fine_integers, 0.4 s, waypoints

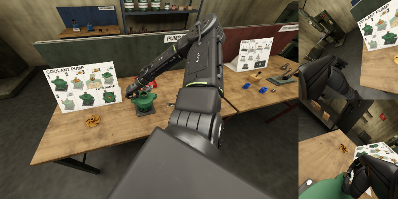R 440 -371 122, 8 2 -100, 71 70 7, 6, tips 15 26 90, 15 50 91, 5 38 53, -8 34 48, -18 34 43. L 559 102 305, 0 0 -100, -100 0 0, 81, tips 13 10 103, 18 -89 104, 3 -90 105, -11 -90 102, -24 -88 86. Base. Head -56 48. Camera 98 -68 599, 38 -56 -74, -83 -56 0
43957,-37086,12171,11918,28389,808,581,1468,2559,8982,1543,5002,9122,537,3799,5302,-793,3428,4785,-1803,3423,4306,55898,10155,30528,-22214,22210,42,8060,1264,1034,10330,1775,-8906,10425,332,-8956,10524,-1056,-9010,10210,-2368,-8789,8574,0,0,0,-9704,8300

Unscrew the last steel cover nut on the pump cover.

43991,-36767,12285,-2486,29940,1150,0,1513,3332,8667,1675,4266,8720,539,3801,5293,-893,3526,4687,-1803,3520,4307,55937,10208,30499,-22222,22218,54,8060,1264,1034,10330,1775,-8906,10425,332,-8956,10524,-1056,-9010,10210,-2368,-8789,8573,-4,6,2,-9685,8296
